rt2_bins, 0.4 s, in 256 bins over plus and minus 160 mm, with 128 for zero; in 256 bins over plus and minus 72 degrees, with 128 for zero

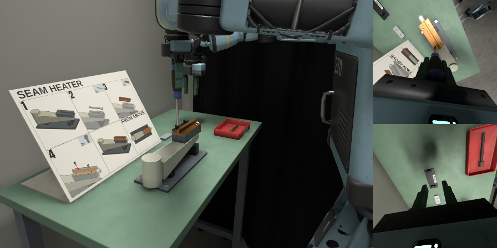R 578 -338 1010, 0 0 -100, -99 12 0, 36. L 500 -7 1107, 1 -1 -100, -60 80 -1, 29. Base. Camera 206 681 1239, 34 -88 -33, -93 -36 1

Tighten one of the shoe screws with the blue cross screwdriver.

0 128 128 128 128 128 128 172 128 127 128 129 128 45 255 128 128 128
